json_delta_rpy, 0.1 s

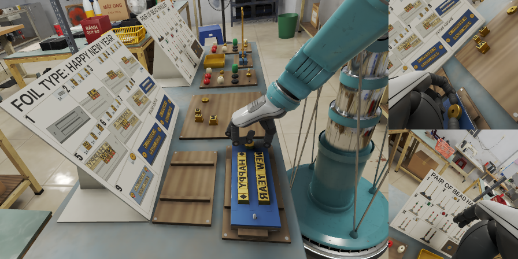R 464 -89 320, 0 0 -100, 100 0 0, 96, tips 15 -12 123, 21 106 124, 4 106 125. L 262 388 16, 0 0 -100, -97 -26 0, 8, tips 11 -31 107, 25 -62 108, 6 -44 71. Base. Camera 170 822 379, 38 -73 -56, -92 -38 -13

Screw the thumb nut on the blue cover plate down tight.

{"left": {"grip": 0.00, "thumb": {"thumb_x": -1.8, "thumb_y": -0.4, "thumb_z": -0.1}, "index": {"index_x": 0.7, "index_y": 1.1, "index_z": 0.0}}}
